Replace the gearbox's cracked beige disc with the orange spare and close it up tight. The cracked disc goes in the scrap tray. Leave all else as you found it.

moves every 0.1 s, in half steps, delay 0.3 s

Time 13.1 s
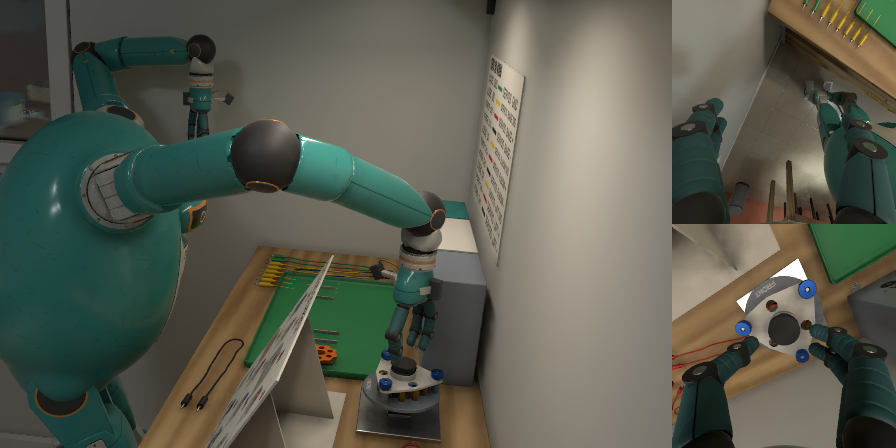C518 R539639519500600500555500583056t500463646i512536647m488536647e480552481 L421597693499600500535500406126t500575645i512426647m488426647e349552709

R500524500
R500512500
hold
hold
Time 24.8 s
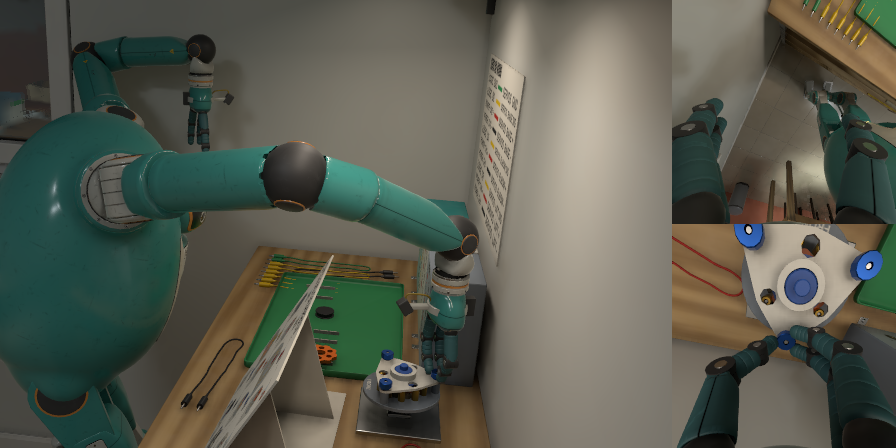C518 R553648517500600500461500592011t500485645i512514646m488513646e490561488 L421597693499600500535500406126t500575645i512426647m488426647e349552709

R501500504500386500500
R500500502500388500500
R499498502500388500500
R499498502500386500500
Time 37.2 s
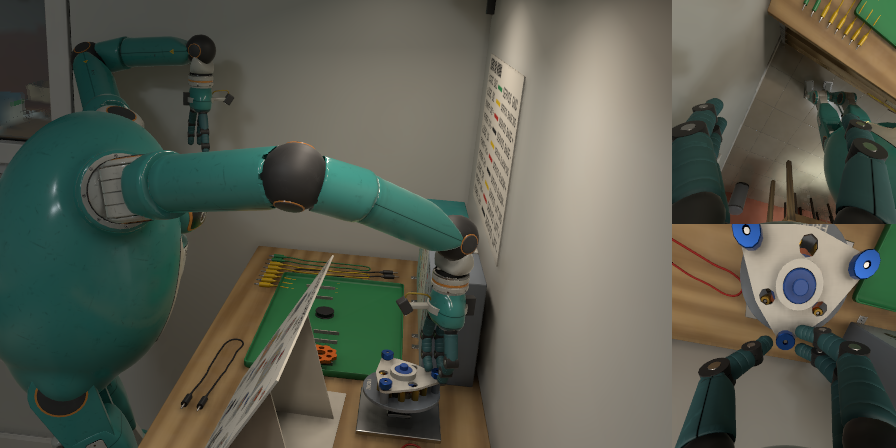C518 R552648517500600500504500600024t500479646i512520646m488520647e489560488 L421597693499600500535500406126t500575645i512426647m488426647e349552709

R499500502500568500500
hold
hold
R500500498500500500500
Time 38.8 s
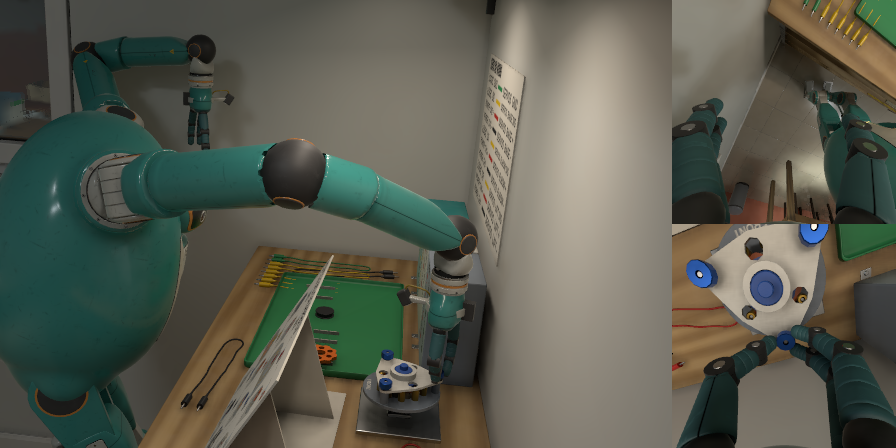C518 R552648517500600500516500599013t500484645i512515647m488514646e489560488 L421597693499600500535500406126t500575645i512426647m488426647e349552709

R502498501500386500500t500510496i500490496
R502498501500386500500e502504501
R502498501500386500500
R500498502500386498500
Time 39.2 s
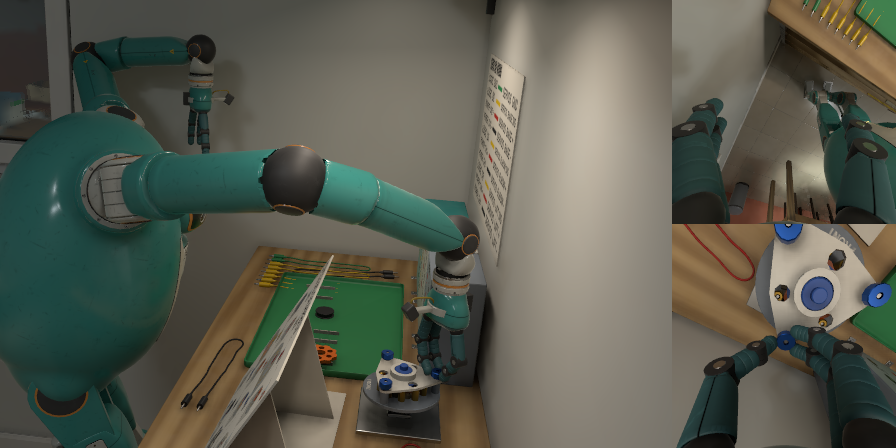C518 R553648517500600500435500576012t500485645i512515647m488513646e489562488 L421597693499600500535500406126t500575645i512426647m488426647e349552709

R500498502500386498500
R500498502500384500500
R500498502500386500500e500500500
R500498502500394500500
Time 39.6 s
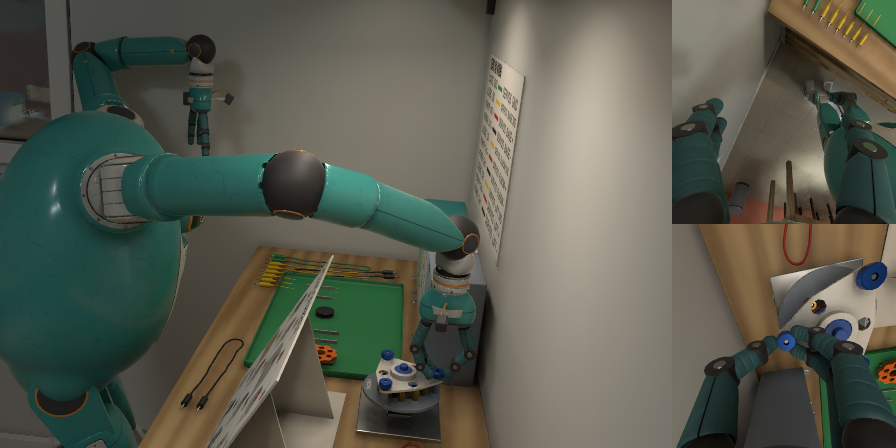C518 R553648518500600500400500501012t500485645i512515647m488514646e489563487 L421597693499600500535500406126t500575645i512426647m488426647e349552709

R500498502500434500500
R500500500500476500500
Rt500508497i500490497
Rt500509496
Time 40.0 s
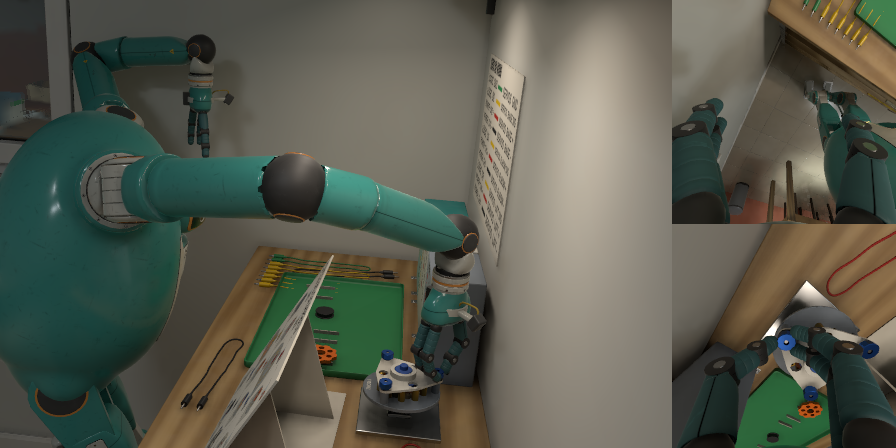C518 R553648518500600499423499436012t500485645i512515646m488514646e489564487 L421597693499600500535500406126t500575645i512426647m488426647e349552709

Rt500506498i500493498m500496499
R502498500500504500500t500502499i500498499m500499499
R502498500500514500500t500499500i500501500m500501500
R502500500500552500500t500498500i500502500m500502500
R502500500500592500500t500497500i500503500m500503500
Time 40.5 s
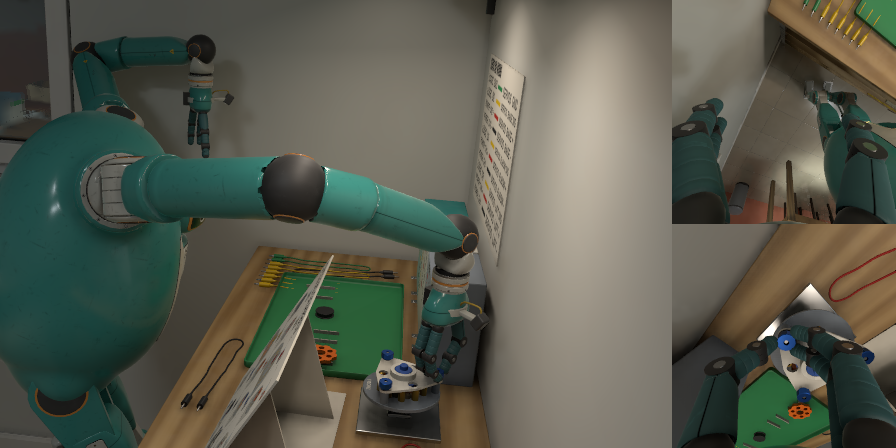C518 R553648518500600499424499435013t500485645i512515647m488514646e489564487 L421597693499600500535500406126t500575645i512426647m488426647e349552709

R502500500500612500500t500496500i500503500m500503500
R500500498500616500500t500498500
R500500498500616500500t500499500e499488504
R500500498500614500500m500501500
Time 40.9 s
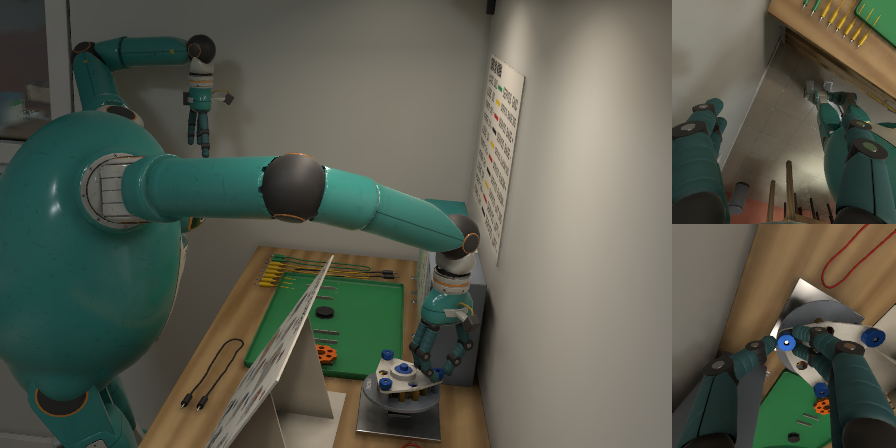C518 R553648518500600500403499477018t500482645i512518647m488517647e490564487 L421597693499600500535500406126t500575645i512426647m488426647e349552709

R500500498500614500500t500499500m500501500
R497502497500616500500
R498500499500616500500m500501500
R498500499500614500500e502486508
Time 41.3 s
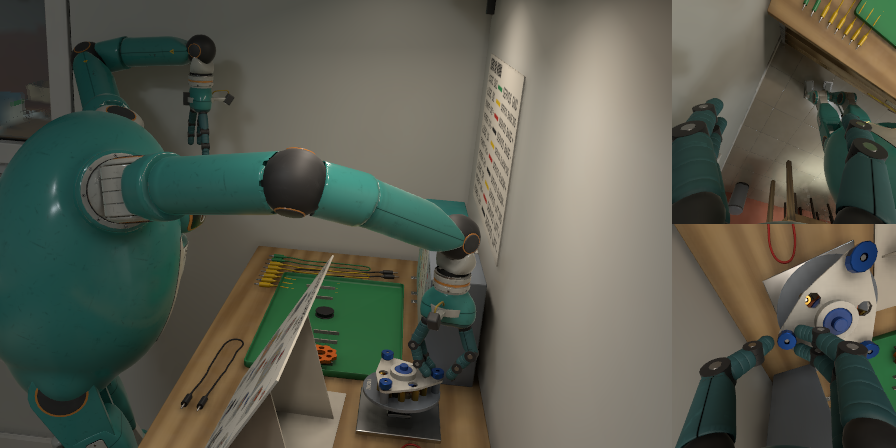C518 R553648518500600500420500559022t500480645i512520647m488519647e490562488 L421597693499600500535500406126t500575645i512426647m488426647e349552709

R498500499500614500500
R498498500500614500500
R498500500500616500500
R498500500500608500500
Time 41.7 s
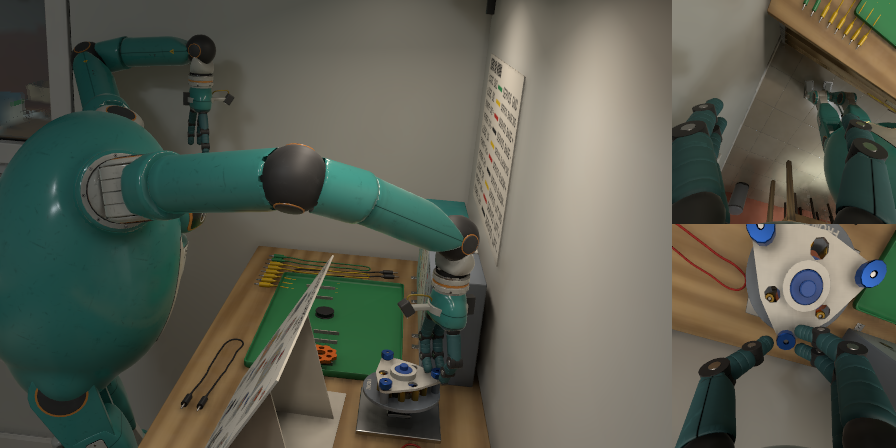C518 R553648517500600500493500600023t500480645i512520647m488520647e489560489 L421597693499600500535500406126t500575645i512426647m488426647e349552709

R498500500500566502500
R498498500500524500500
R500500500500504500500
hold
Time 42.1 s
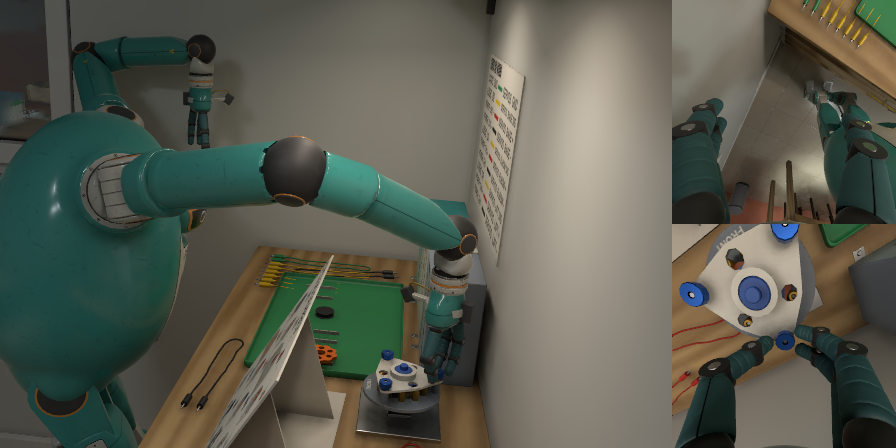C518 R552648517500600500567500574023t500480645i512520647m488520647e489558490 L421597693499600500535500406126t500575645i512426647m488426647e349552709

hold
R500500500500496500500t500504501i500495500m500495500
R500500500500492500500i500494500
R500500498500492500500t500505500i500494500m500494500
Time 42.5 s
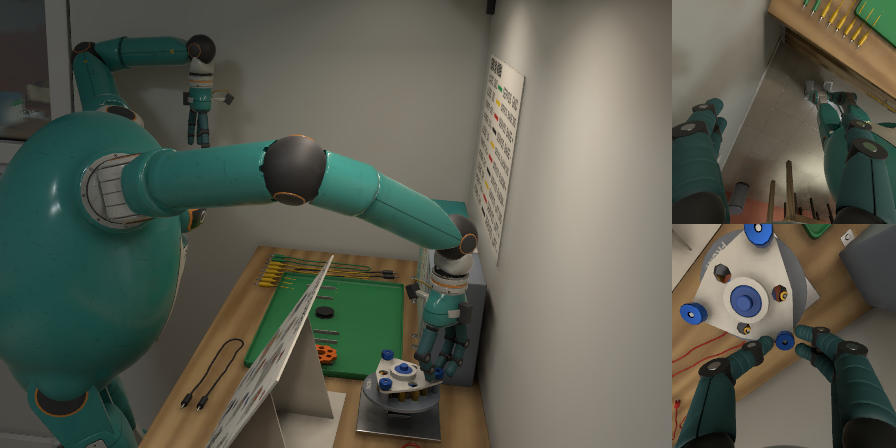C518 R552648517500600500570500571023t500480645i512520647m488520647e489558490 L421597693499600500535500406126t500575645i512426647m488426647e349552709

R500500498500486500500t500506500i500494500m500494500
R502500500500448500500t500503499i500497499m500498499
R502500500500408500500t500507497i500494497m500496498
R502500500500390500500t500509496i500493497m500495498e500504498
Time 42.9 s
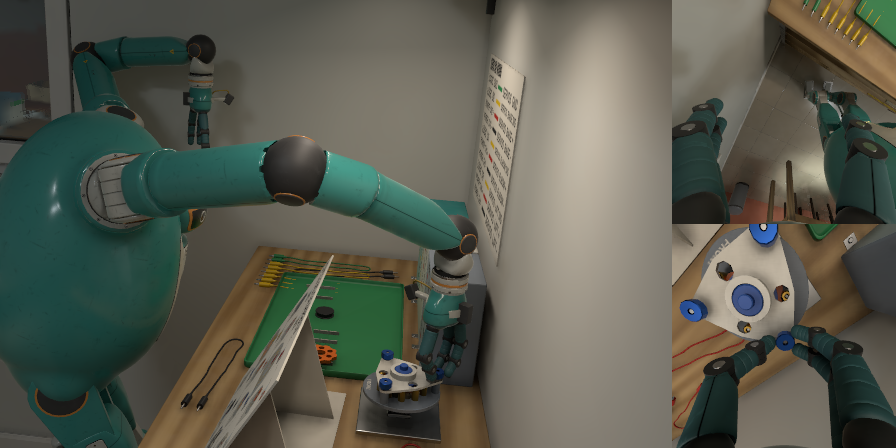C518 R552648517500600500566500575015t500483646i512515647m488515647e489559489 L421597693499600500535500406126t500575645i512426647m488426647e349552709

R504500499500386500500t500509496i500492497m500495498
R504498501500386500500t500509496m500493497
R502498501500386500500t500510496i500490496
R502498501502386500500
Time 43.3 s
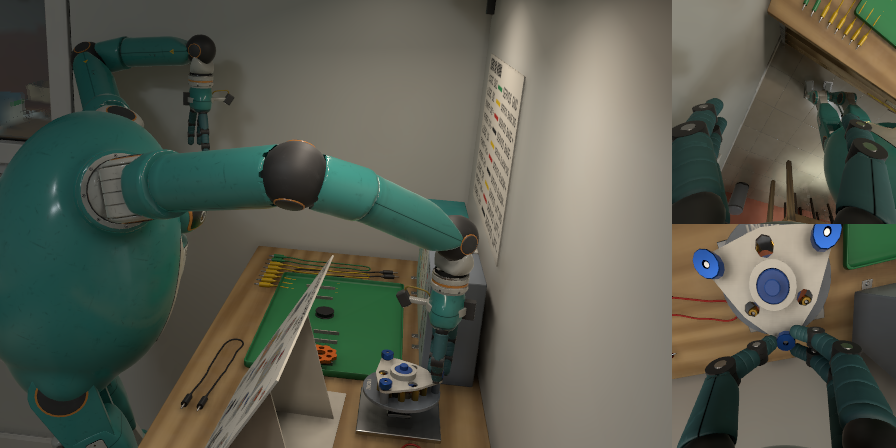C518 R552648517499600500505500600012t500485646i512515647m488514647e490560489 L421597693499600500535500406126t500575645i512426647m488426647e349552709

R502498501502386500500e500504498
R502498501500386498500
R503498503500386498500
R501498504500386500500
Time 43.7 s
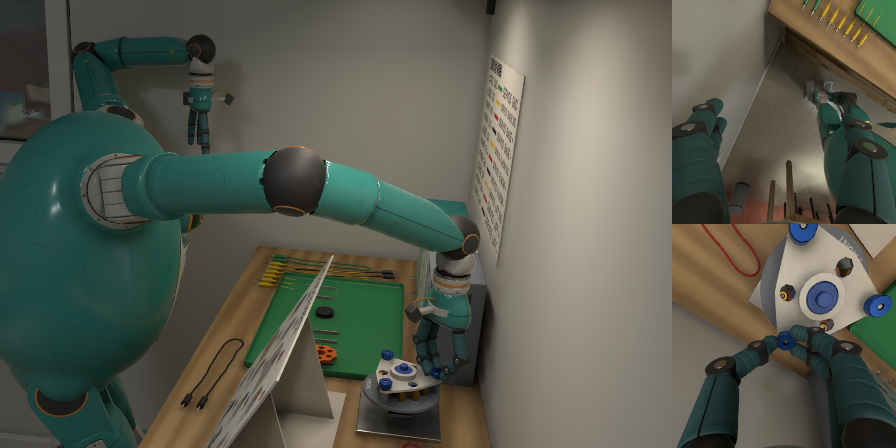C518 R553648517499600500427499569012t500485645i512514647m488514646e490562488 L421597693499600500535500406126t500575645i512426647m488426647e349552709

R500498502500386500500
R500498502500386500500e500502498
R500498502500394500500
R500498502500432500500
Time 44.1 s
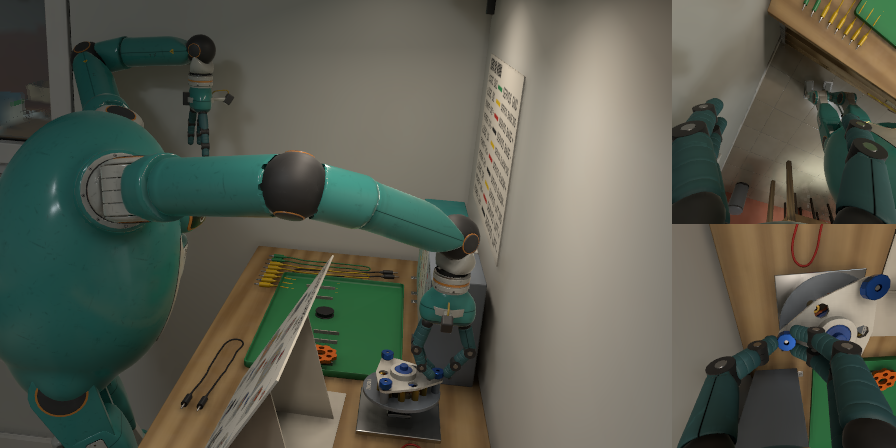C518 R553648518500600500400500490012t500486645i512515647m488514646e489564487 L421597693499600500535500406126t500575645i512426647m488426647e349551709

hold
hold
hold
R502498500500504500500t500505498i500495498m500496499
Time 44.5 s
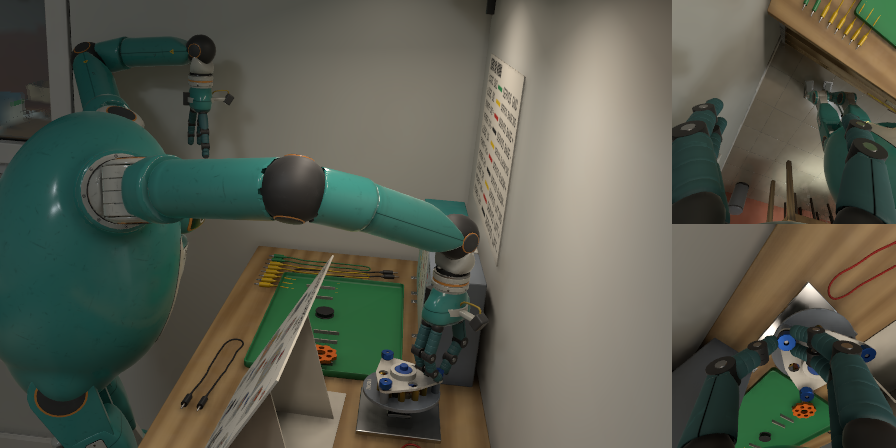C518 R553648518499600499425499434012t500486645i512514647m488514646e490564487 L421597693499600500535500406126t500575645i512426647m488426647e349552709

R502498500500514500500t500499500i500499500m500499500
R502498500500554500500t500498500i500502500m500501500
R502500500500594500500t500497500i500503500m500503500
R502500500500612500500t500497500i500504500m500503500e499490504
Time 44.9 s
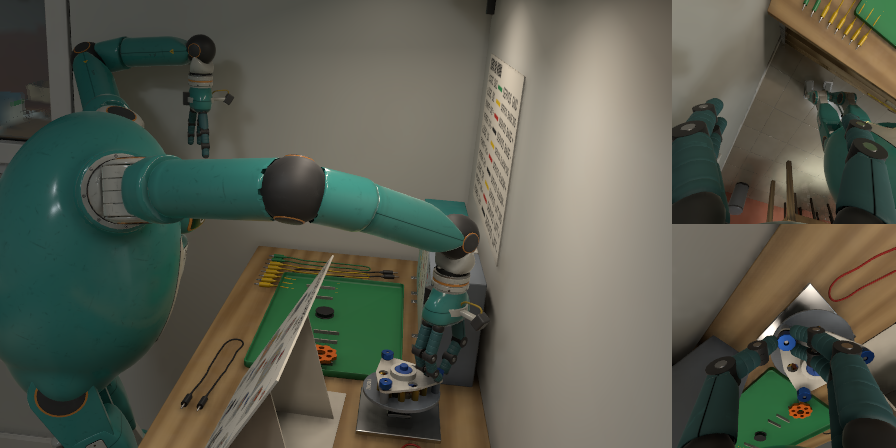C518 R553648518499600500422499437013t500485645i512515647m488515647e490564487 L421597693499600500535500406126t500575645i512426647m488426647e349552709

R500500500500614500500t500496500i500504500m500503499
R500500498500616500500
R499502496500616500500m500501500
R499500496500616500500e499488504
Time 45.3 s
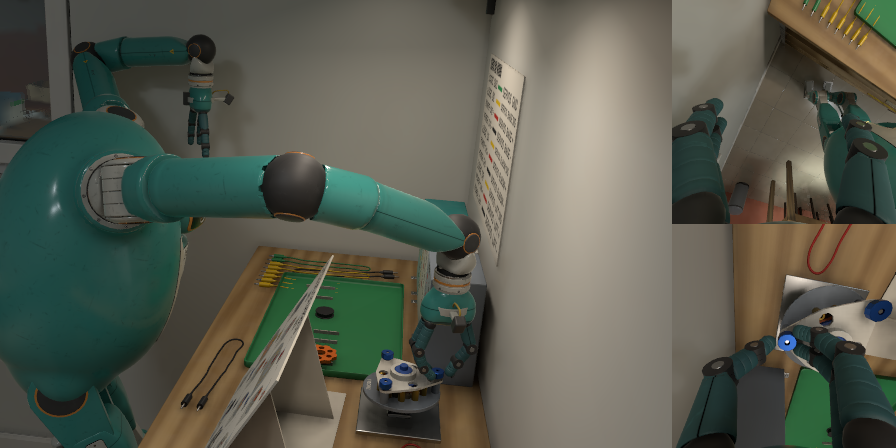C518 R553647518500600500400500509020t500481645i512519647m488519647e490563487 L421597693499600500535500406126t500575645i512426647m488426647e349552709

R498500499500614500500
R498500500500616500500
R498502499499616502500
R498500499500614500500
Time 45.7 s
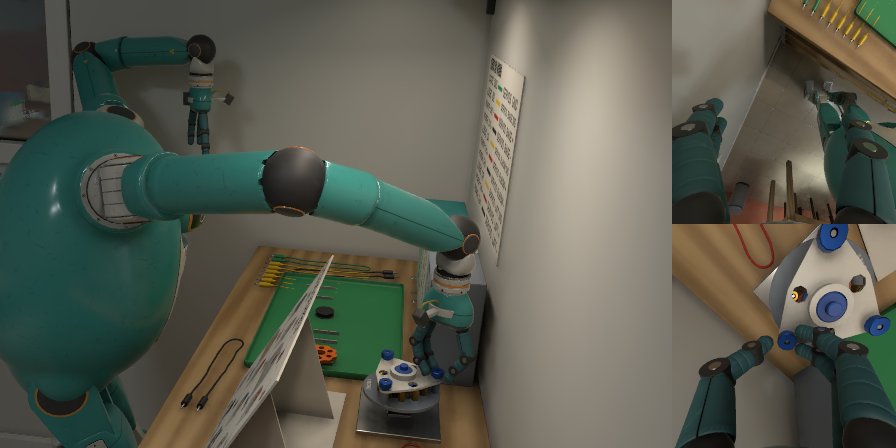C518 R553647517500600500443500582023t500479645i512520647m488520647e489561488 L421597693499600500535500406126t500575645i512426647m488426647e349551709

R498500499500614500500e497484505
R498498500500616500500
R499498502500608500500
R498500500500568500500
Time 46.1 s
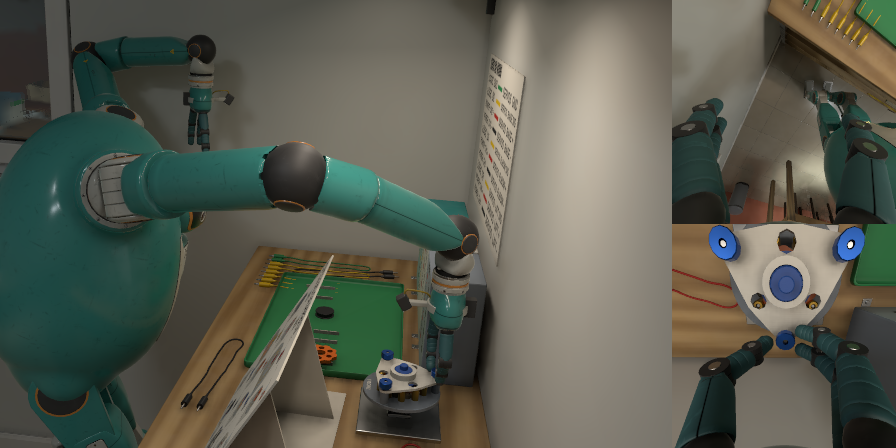C518 R552648517500600500525500597023t500479645i512520647m488520647e489559489 L421597693499600500535500406126t500575645i512426647m488426647e349552709

hold
R500500500
hold
Rt500504500i500494500m500495500
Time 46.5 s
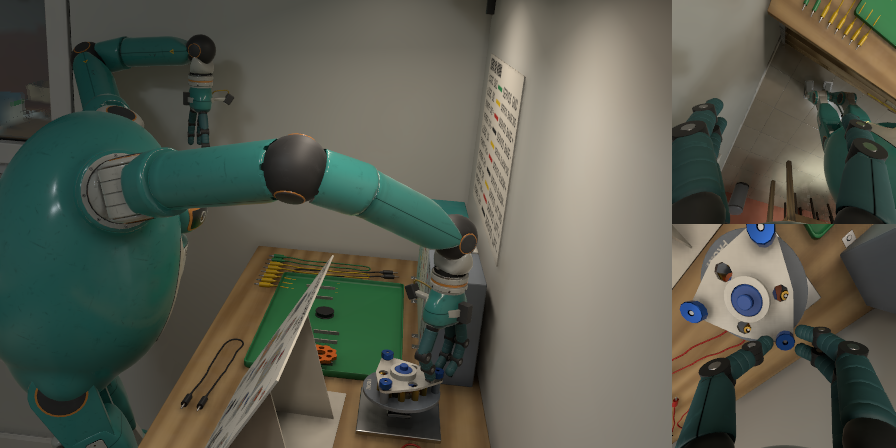C518 R552648517500600500570500571023t500479645i512520647m488520647e489558490 L421597693499600500535500406126t500575645i512426647m488426647e349552709

R500500500500496500500t500505500
R500500500500494500500t500505500i500494500m500495500
R500500500500492500500t500505500i500494499m500494500
R502500500500484500500t500502499i500497499m500499499
R502500500500448500500t500505498i500495498m500497499
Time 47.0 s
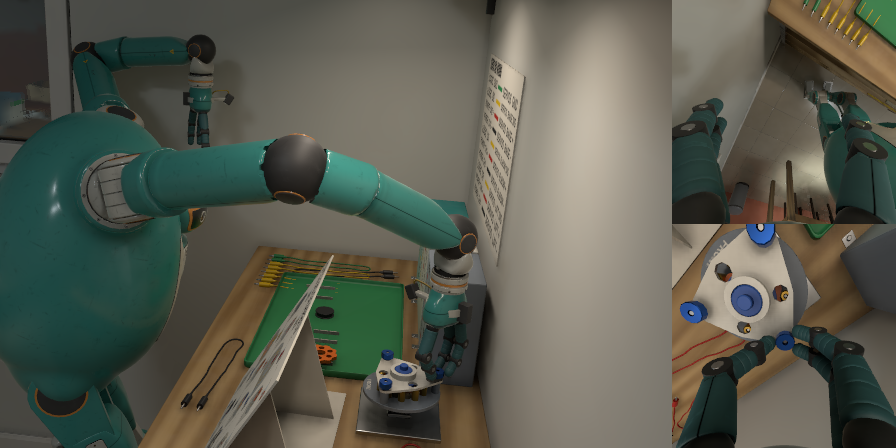C518 R552648517500600500568500573015t500483646i512516647m488515647e489558490 L421597693499600500535500406126t500575645i512426647m488426647e349552709

R502500500500408500500t500508496i500493497m500496497
R504500499500390500500m500495498
R504500499500388500500t500509496i500493497m500494498
R504498499500386500500t500510496i500492497e500504498
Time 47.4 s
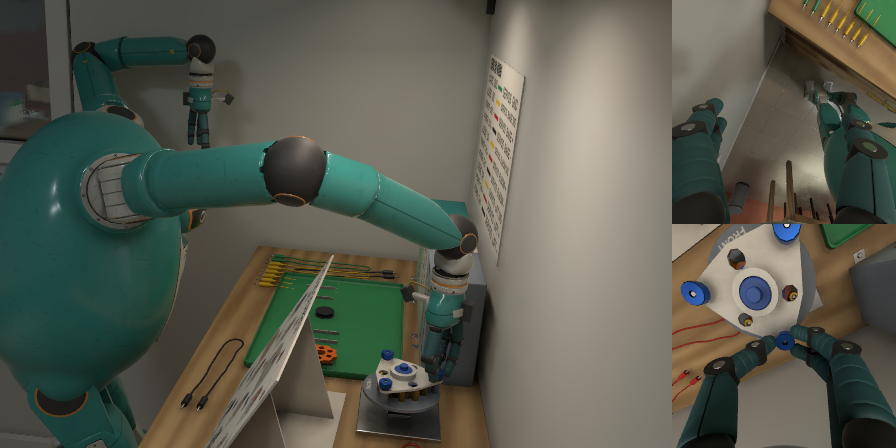C518 R552648517500600500535500594013t500484645i512514647m488514646e489559489 L421597693499600500535500406126t500575645i512426647m488426647e349552709

R504498501500386500500t500510496i500490497m500493498
R504498501500386500500
R502498501502386500500
R502500501502386500500
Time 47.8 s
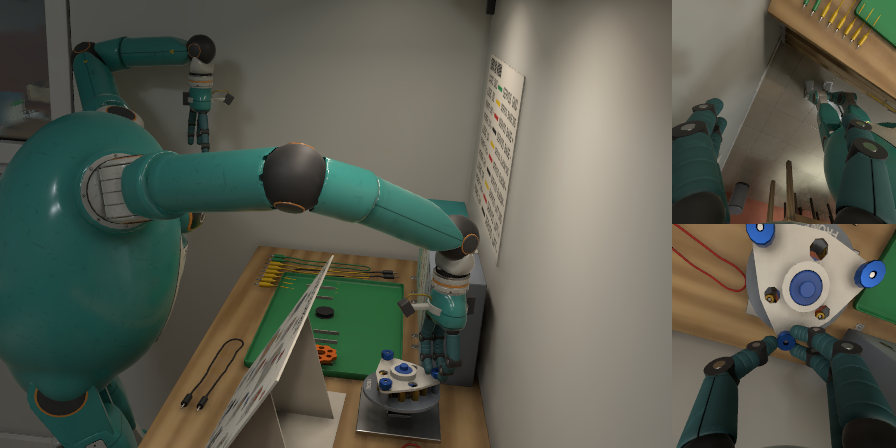C518 R553648517500600499453500588012t500485645i512515647m488513646e490561488 L421597693499600500535500406126t500575645i512426647m488426647e349552709

R503500503500386498500e500504498
R503498503500386498500
R501498504500384500500
R500500502500386500500
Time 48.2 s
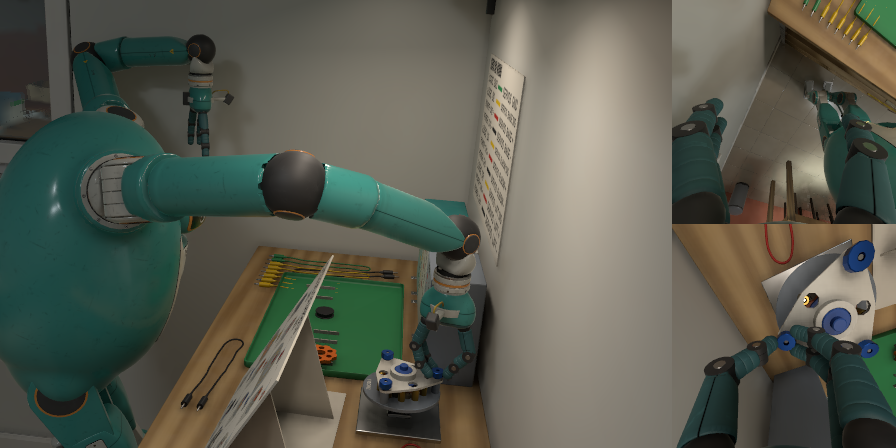C518 R553648518500600500403500523012t500485645i512515647m488514646e490563487 L421597693499600500535500406126t500575645i512426647m488426647e349552709

R500500502500394500500e500502500
R500498502500432500500
hold
hold
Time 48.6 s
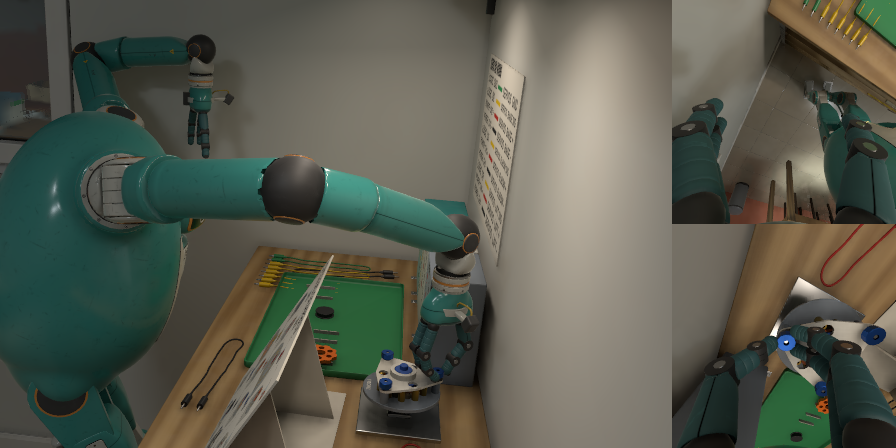C518 R553648518499600499418499443012t500485645i512515647m488514646e490564487 L421597693499600500535500406126t500575645i512426647m488426647e349552709

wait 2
R502500501501504498500t500505499i500495498m500496499
R502500501501514498500t500499500i500499500m500499500
R502500500500554500500t500498500i500501500m500501500
R504500499500594500500t500497500i500503500m500503500
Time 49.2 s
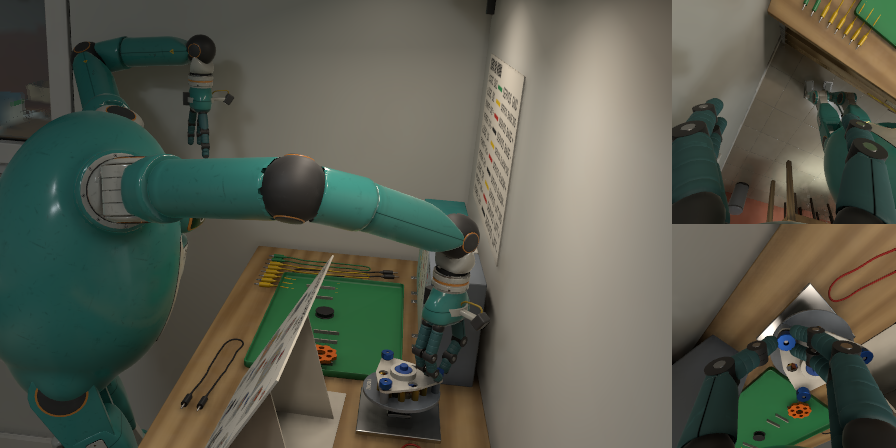C518 R553648518499600499425499434012t500485645i512515647m488514646e489564487 L421597693499600500535500406126t500575645i512426647m488426647e349552709

R502500500500612500500t500496500i500504500m500503500
R502500500500616500500t500497500i500504500m500502499e501490506
R500500500500616500500
R500500498500616500500
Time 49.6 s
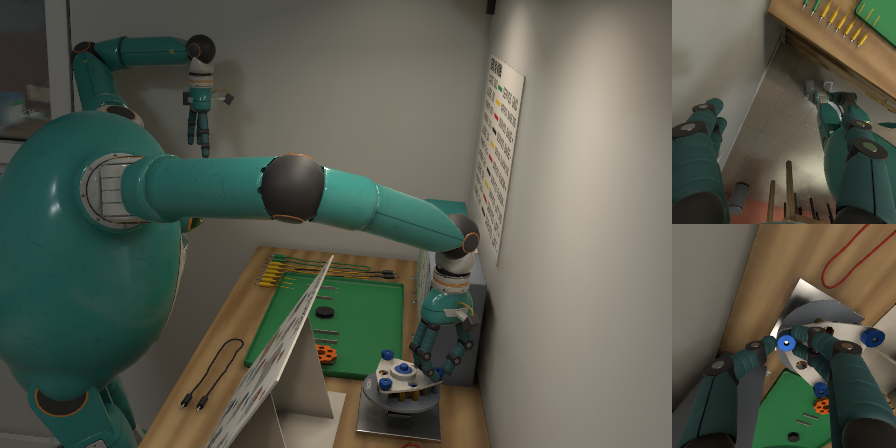C518 R553648518500600500403500477017t500483645i512517647m488518647e489564487 L421597693499600500535500406126t500575645i512426647m488426647e349552709

R499500496500614500500t500501500
R497500497500614500500t500499500i500501499m500501500e499488504
R498500499500614500500
R498500500500616500500
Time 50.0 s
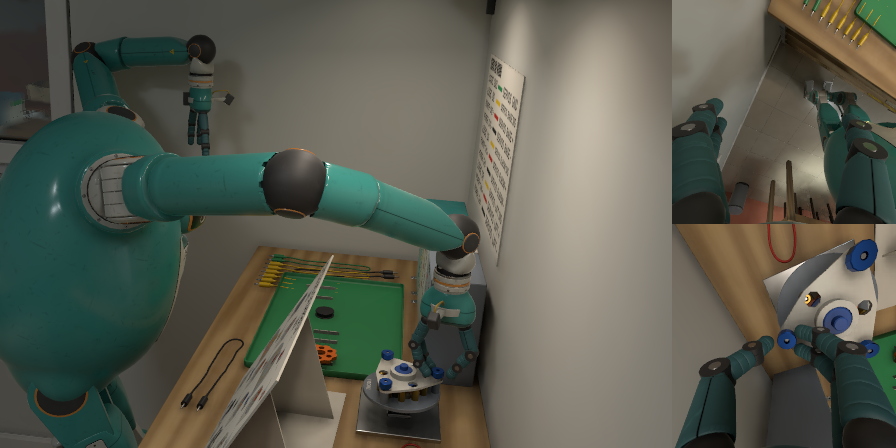C518 R553647518500600500420500560022t500480645i512520647m488519646e490562488 L421597693499600500535500406126t500575645i512426647m488426647e349552709

R498502499500616502500
R498498500500616500500
R498500500500616500500e499486506
R498500500500606500500i500499500
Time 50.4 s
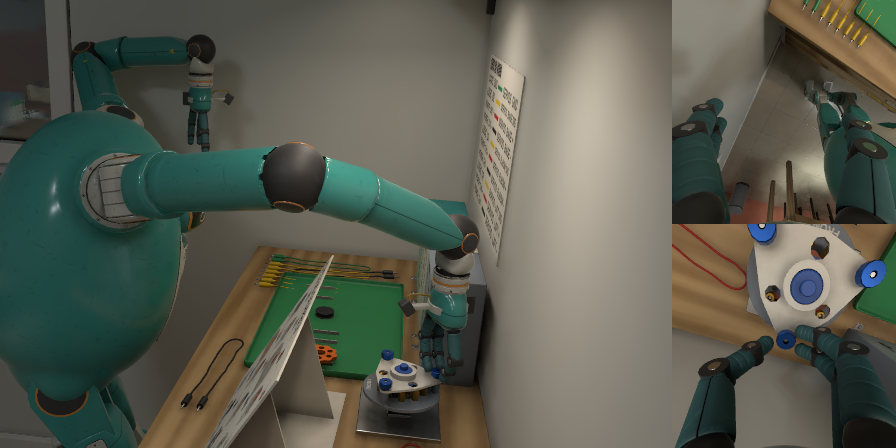C518 R553648517500600500493500600023t500479645i512520647m488520646e489560489 L421597694499600500535500406126t500575645i512426647m488426647e349552709

R498500500500566500500
R500498500500524500500
hold
R500500500500500500500
